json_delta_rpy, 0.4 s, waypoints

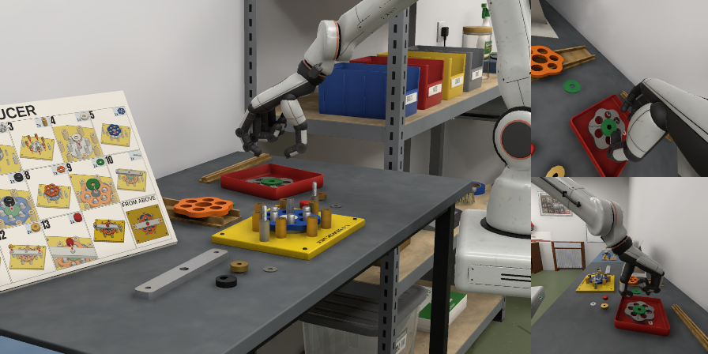R 603 -186 76, -1 2 -100, 100 -6 -1, 32, tips 22 29 158, 23 103 160, 9 62 106, -14 57 94, -30 56 85. Base. Camera 159 1693 501, 23 -94 -24, -97 -24 0

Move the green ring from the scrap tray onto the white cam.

{"arm": {"position": {"x": 3.4, "y": -12.7, "z": -21.6}, "rotation": {"roll": -0.6, "pitch": -0.3, "yaw": -0.1}, "thumb": {"thumb_x": 0.1, "thumb_y": 0.1, "thumb_z": 0.0}, "index": {"index_x": 0.0, "index_y": 0.2, "index_z": 0.1}, "middle": {"middle_x": 0.0, "middle_y": 0.3, "middle_z": -0.5}, "ring": {"ring_x": 0.0, "ring_y": 0.0, "ring_z": -1.0}, "little": {"little_x": 0.5, "little_y": 0.0, "little_z": -0.2}}, "base": {"forward": -0.1, "left": 0.1, "turn_left": 0.0}}
